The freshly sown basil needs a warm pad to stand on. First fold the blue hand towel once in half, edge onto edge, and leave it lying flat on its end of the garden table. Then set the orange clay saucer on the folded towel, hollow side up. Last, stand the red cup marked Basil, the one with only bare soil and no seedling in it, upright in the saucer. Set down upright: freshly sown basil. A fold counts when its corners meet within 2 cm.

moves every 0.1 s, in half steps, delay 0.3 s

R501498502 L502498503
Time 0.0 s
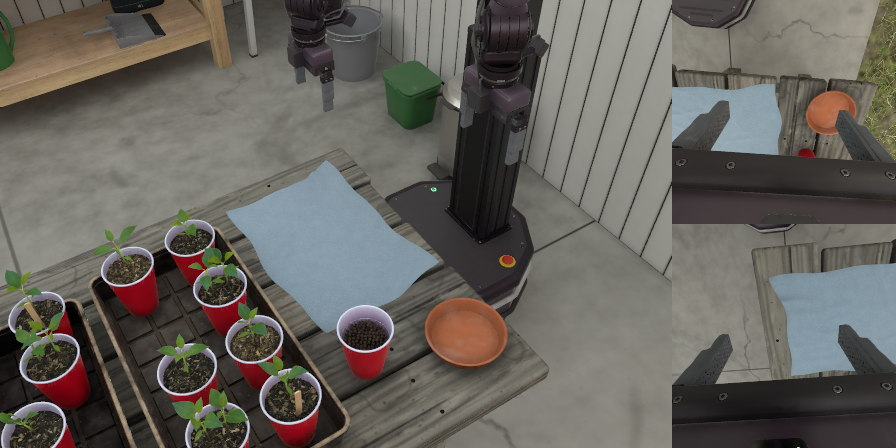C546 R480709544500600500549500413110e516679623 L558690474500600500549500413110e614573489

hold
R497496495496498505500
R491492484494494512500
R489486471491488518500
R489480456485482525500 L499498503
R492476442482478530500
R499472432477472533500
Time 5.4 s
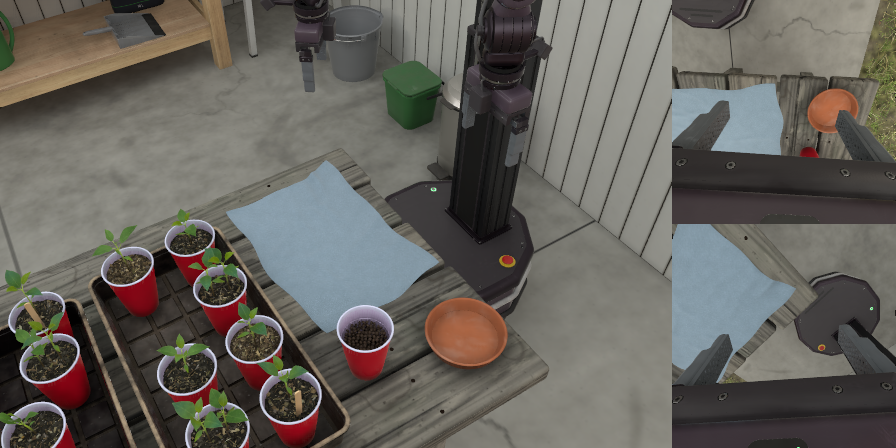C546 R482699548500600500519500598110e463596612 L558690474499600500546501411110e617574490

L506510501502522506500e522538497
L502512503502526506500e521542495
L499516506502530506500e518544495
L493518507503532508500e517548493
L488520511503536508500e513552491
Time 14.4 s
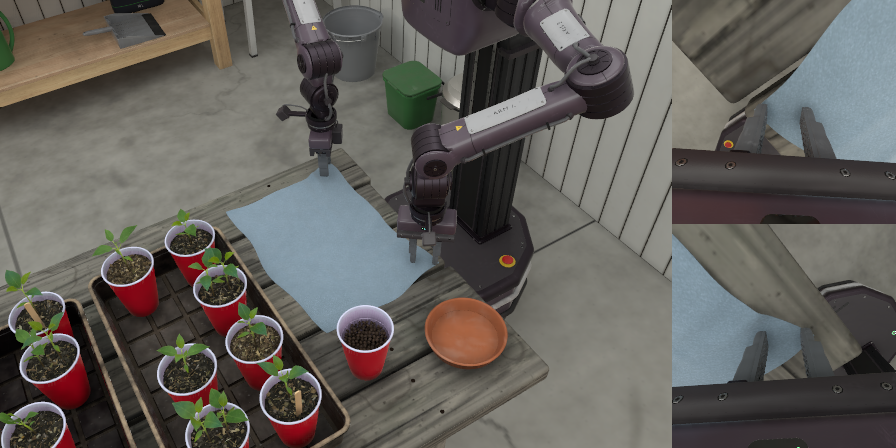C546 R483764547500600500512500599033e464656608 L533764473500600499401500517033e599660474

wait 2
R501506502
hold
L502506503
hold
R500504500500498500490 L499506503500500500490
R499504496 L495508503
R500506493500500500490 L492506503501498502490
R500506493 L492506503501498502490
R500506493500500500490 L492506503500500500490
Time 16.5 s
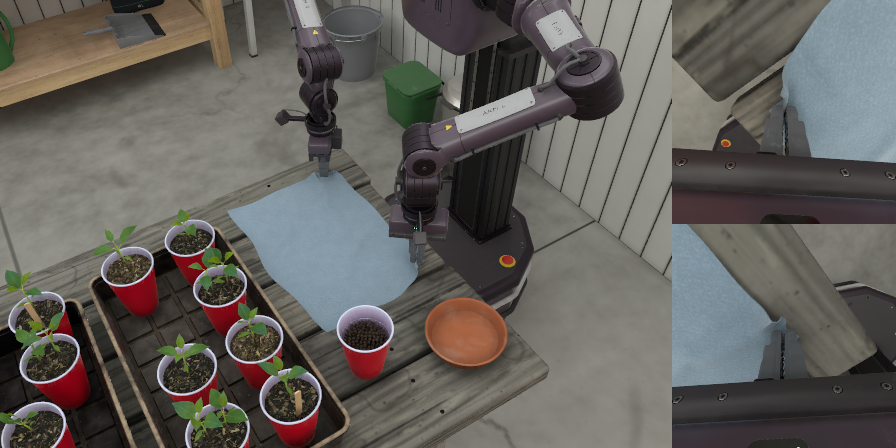C546 R482764543500600500511500599002e466657605 L530764474500600500401500517002e595660474

R477438484492536496500 L474434487499466503500
R472446478492536496500 L470444482500464500500
R470458475492536496500 L465456478500464500500
R465466474494536495500 L464466476501466502500
R463472472494536495500 L463470475501466502500
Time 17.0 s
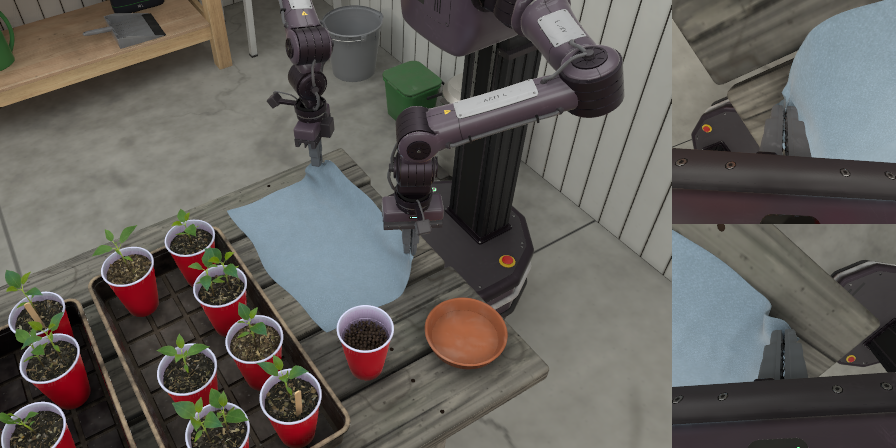C546 R478752539503600495534504594002e463652610 L525752471498600501400498494002e595658474

R463478472492536496500 L463476475500466500500e457482498
R462482473492536496500 L460482474498466501500e451478500
R462486473492538496500 L459486473498464501500e454486500
R462492473492536496500 L462490473501464502500e452494501
R461498471491536497500 L462496473501466502500e451500503
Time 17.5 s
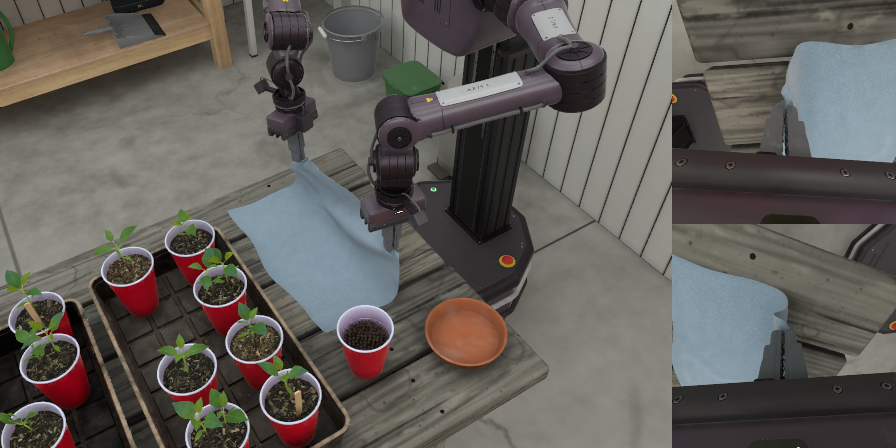C546 R468743531504599487564507576002e463652612 L515743464498600501408498462002e587655473

R461500471491536497500 L462500473499466503500e452500504
R462506473492536496500 L462506473499466503500e450506505
R460510474492536496500 L462508473498464501500
R460514474492536496500 L465516474500464500500
R463520475492536496500 L465522474501466502500
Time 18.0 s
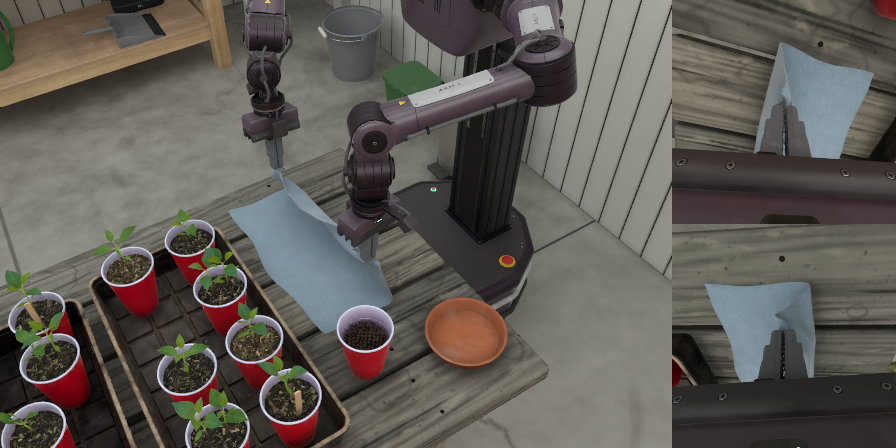C546 R457741523502598478587509549002e463655610 L503741456496600501426497433002e575652474

R464528476492536496500 L466528475499466503500
R466534480492536496500 L467532477499466503500
R469544483492536496500 L472542481499466503500
R471552483492536496500 L476552483498466501500
R478554489492534496500 L483556485498468501500
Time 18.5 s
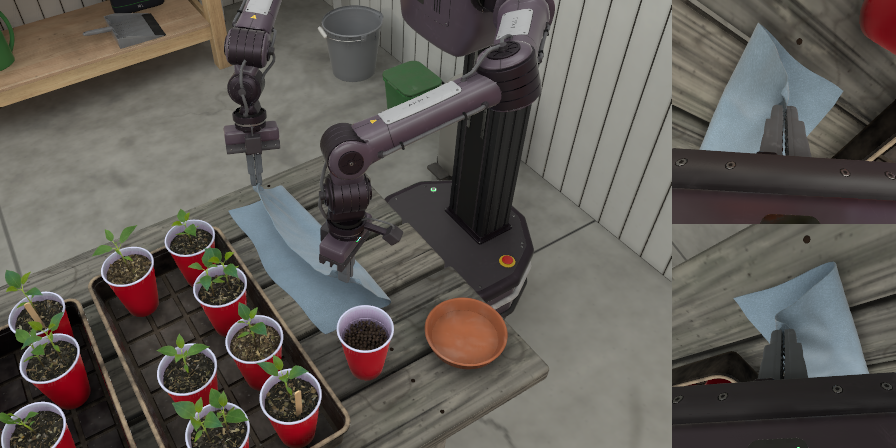C546 R446747515498596472598507516002e466662606 L493747448495600500452497412002e562657477

R484550491493528497500 L488548489499474503500
R492530498496516501500 L495528496
L499506503498496501500
L503496505
hold
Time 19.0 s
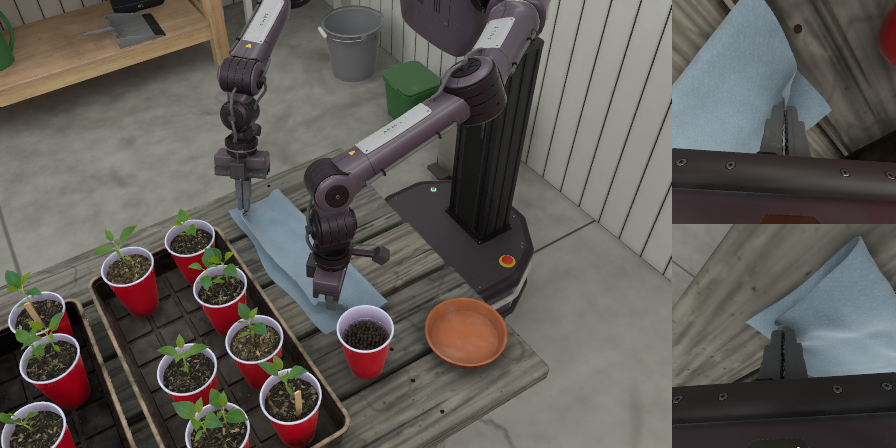C546 R438761511492594467599502484002e471673600 L486761443494600498480497402002e550666482

hold
hold
hold
R521480517503486501500 L519480516502516499500
R538462530508472502500e480466516 L535460526501530497500
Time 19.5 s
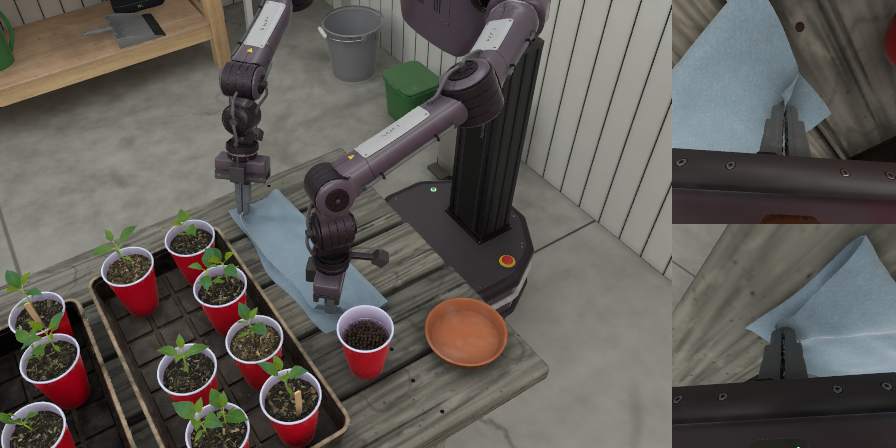C546 R438762510491594467598503482002e471674601 L486762442494600498482497402002e550667482

R544454532509468503500 L543452531499536498500
R547456533511466505500 L543454534499536498500e549466483
R544456532511466505500 L541456530501536497500e541468486
R543458534511466502500 L538458530501536497500e536472492
R544466532511466502500 L541464530501536497500e537480494
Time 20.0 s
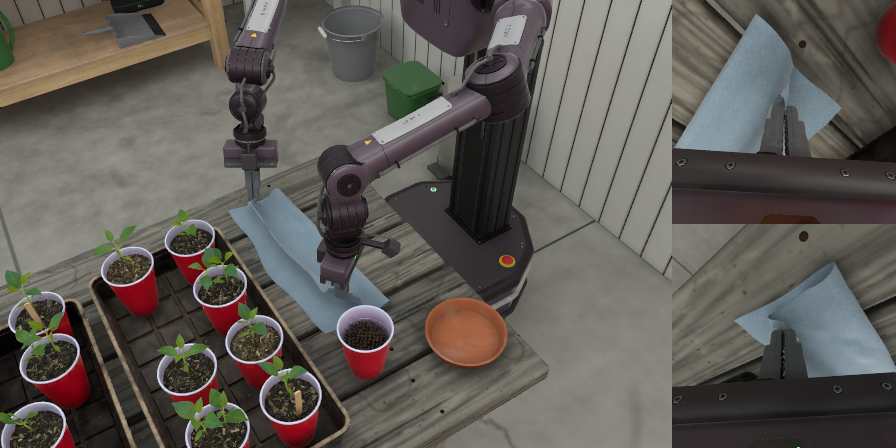C546 R445754515495595471600505502002e466668605 L493754447495600499461497408002e560662477

R546472534511464502500 L542470532501536497500
R546480534509464503500 L542480532501536497500
R544488532511466505500 L542488532499538498500
R540498533512466504500 L541498530499538498500
R542504532511466502500 L538504530501536497500
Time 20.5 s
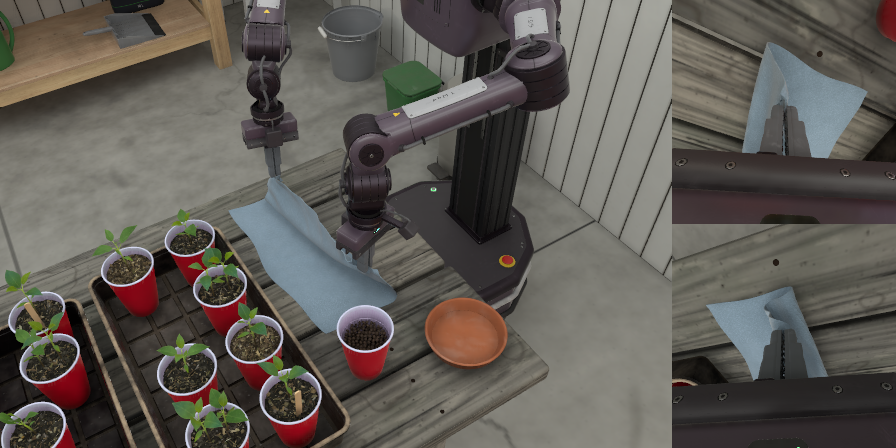C546 R458745523501598480593507536002e464659609 L504745455496600500432498427002e574655474

R542512532509466503500 L538510530501536497500
R542518532509466503500 L538514530499536498500
R542520532509464503500e508494487 L541518530501536497500
R542520532511464505500 L542520529501536497500
R541520530511468505500 L539520529499534498500
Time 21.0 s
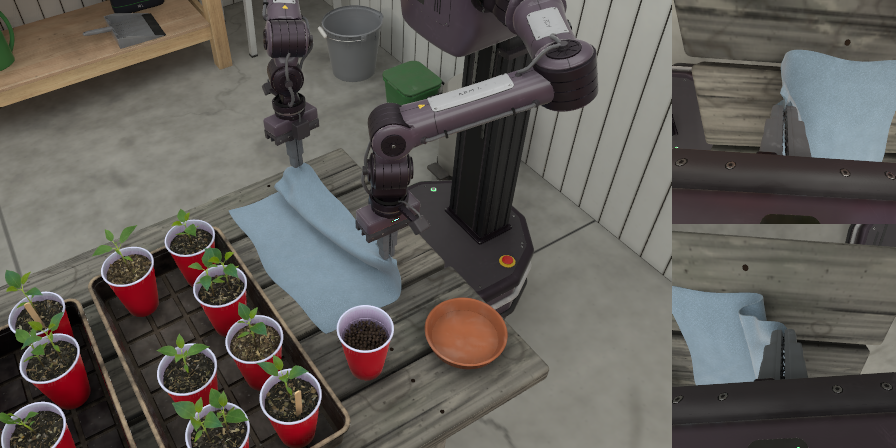C546 R469746531502600490577505564002e464655609 L515746462498600500411499455002e584655473

R537518528509472503500 L533518526499530498500
R521510520506482501500 L520510518502520499500
hold
R499500503 L499498503500500500500
hold
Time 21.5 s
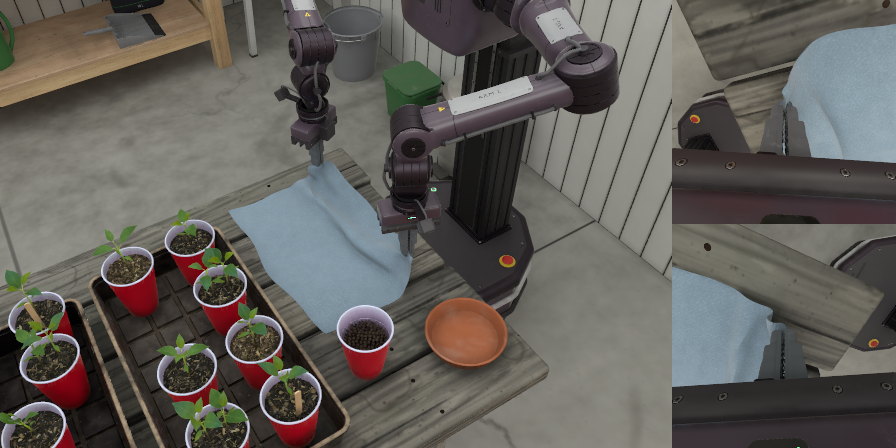C546 R480752538500600500554500584002e466654606 L525752469500600500401501485002e593657474

L501498502
hold
hold
hold
R493488497496512498500 L493488497498486501500
R487478492491526497500 L485478493498472501500
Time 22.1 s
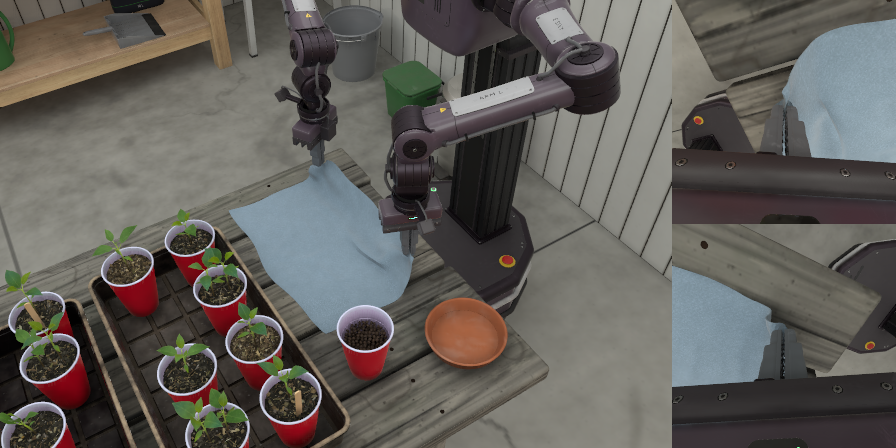C546 R480752539500600500553500585002e466655606 L525752469500600501401501486002e593657474

R483476490491532497500 L482474491498466501500
R484476487491534497500 L480474489501466502500
R480476485491534497500 L479476488501468502500e477488499
R476478483491532497500 L475478485499468503500
R468480478491532497500 L464478479499466503500
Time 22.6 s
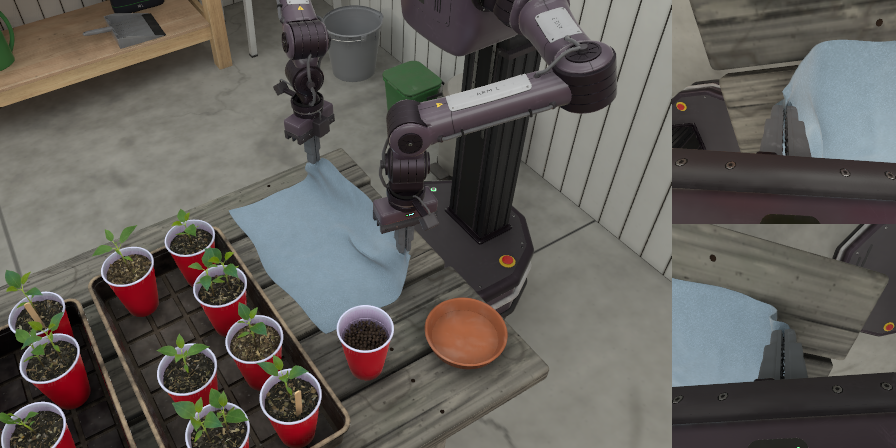C546 R477748536502600494568503573002e464655609 L521748467499600500406500466002e592656474

R459480473489532498500 L456478475499466503500
R452486470489532498500e502502496 L452484470498466501500
R451490468491534497500e506504488 L451490468498466501500
R451496468491534497500e505510489 L454498469499468503500
R452504470491532497500 L454504469499468503500
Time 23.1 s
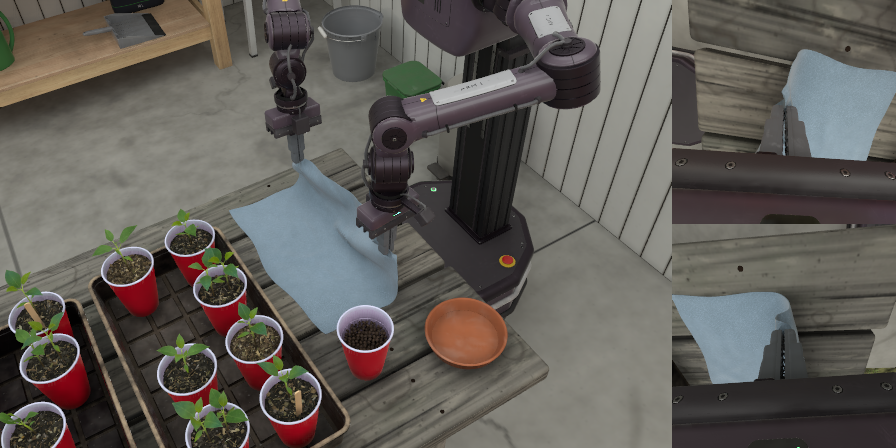C546 R467743530501599484588507548002e462655612 L512742461497600500421498438002e585654473

R452510470489532498500 L454510469499466503500
R455518470489532498500 L455516470499466503500
R455526473489534498500 L458524471499468503500
R457534474491534497500 L461534471498468501500
R461546479491532497500 L466548475498468501500
